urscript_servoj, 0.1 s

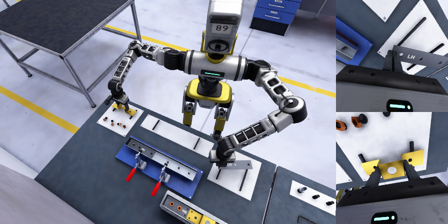R joints 111 121 -122 112 -105 82 9, 205 -532 39, 0 -1 -100, -25 -97 1, 60. L joints 107 23 -125 92 -73 63 -107, 468 112 93, 0 0 -100, -23 97 0, 3. Torso joints 452. Base. Camera 855 -2 1067, -54 -18 -82, -25 97 -5
servoj([1.9383, 2.1112, -2.1304, 1.9488, -1.8407, 1.4232, 0.1601]) # right
rq_move(117) # right
servoj([1.8727, 0.4070, -2.1771, 1.6051, -1.2780, 1.0985, -1.8632]) # left
rq_move(249) # left
set_torso([0.452])
set_base([0.000, 0.000, 0.0000])

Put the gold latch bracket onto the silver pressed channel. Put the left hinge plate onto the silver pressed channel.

rq_move(140) # right
servoj([1.8971, 0.3769, -2.1837, 1.5781, -1.2348, 1.1052, -1.7132]) # left
rq_move(254) # left
